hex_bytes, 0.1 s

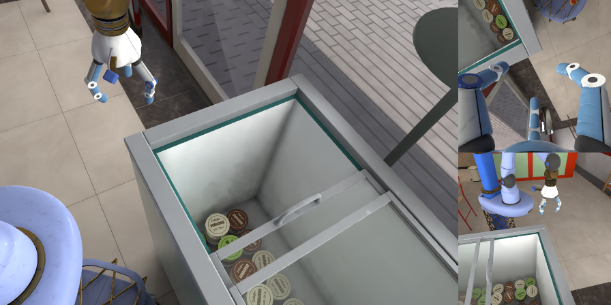R -164 515 493, 0 100 0, -91 0 41, 86, tips 0 -55 147, 42 24 147, -42 24 147. Camera 1548, 9 83 55, 99 -11 0

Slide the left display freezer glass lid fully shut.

7FA70C8008078038707698008228007EB7F48008157F4800
